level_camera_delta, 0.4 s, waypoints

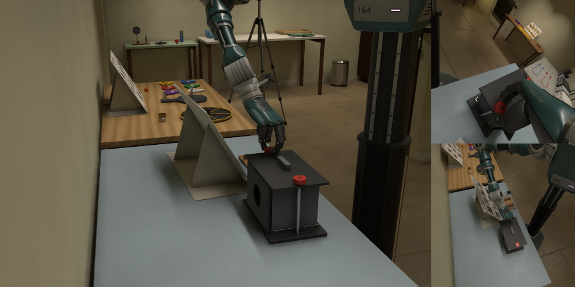R 140 409 1112, -1 100 0, 64 0 -77, 22, tips 16 28 124, 24 65 125, 6 64 126, -10 42 56, -22 42 51. Base. Camera 575, -1 33 94, 100 2 0

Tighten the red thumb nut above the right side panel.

R499501500499540501485t501516495i499491498m500492497r500500500l500500500 B500500500
